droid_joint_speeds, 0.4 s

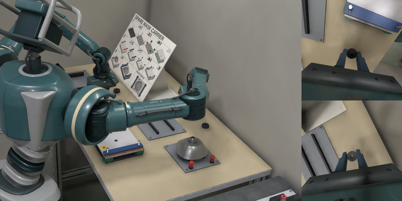R joints 93 43 -101 70 -76 58 -22, 630 -249 56, 31 30 -90, 71 -70 1, 28. L joints 120 15 -126 104 -66 59 137, 414 45 62, 1 0 -100, -90 45 -1, 29. Torso joints 352. Base. Camera -819 -943 1002, 74 45 -50, 55 -83 6

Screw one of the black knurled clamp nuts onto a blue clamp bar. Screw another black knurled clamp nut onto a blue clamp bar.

[0.12, 0.59, 0.03, 0.88, 0.29, 0.34, -1.05, 1.00, 0.19, -0.10, 0.42, 0.66, -0.04, 0.06, -0.48, 1.00, 0.001, 0.000, 0.000, 0.000]
